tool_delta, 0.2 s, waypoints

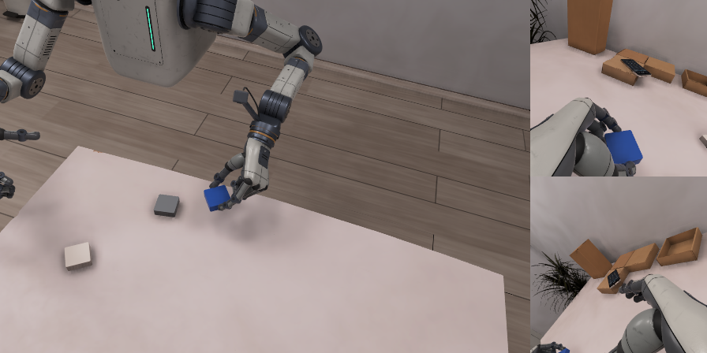R -400 578 518, 97 24 -3, -4 1 -100, 96, tips 15 -12 123, 21 106 124, 4 106 125, -13 107 122, -28 104 102. L -46 688 541, -70 65 -28, -37 1 93, 27, tips 15 -17 124, 15 -74 125, 6 -45 63, -10 -42 56, -22 -42 51. Camera 782, 5 75 66, 100 -7 0

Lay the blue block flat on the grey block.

R500500500 L517519520486500512485t500488498i502512498m500501501r500500500l500500500
